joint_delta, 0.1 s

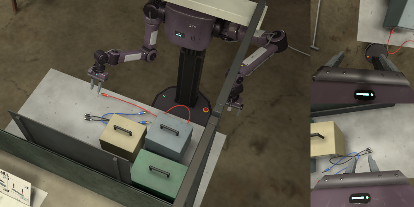R joints 18 -3 27 109 11 -96 -35, 545 -402 266, 50 -4 -86, -7 -100 1, 36. L joints -32 119 30 112 -75 20 130, 430 363 329, 0 0 -100, 0 -100 0, 110. Torso joints 872. Base. Camera 1547 378 2046, -49 -20 -85, -38 93 0

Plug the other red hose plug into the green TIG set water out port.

B501443503
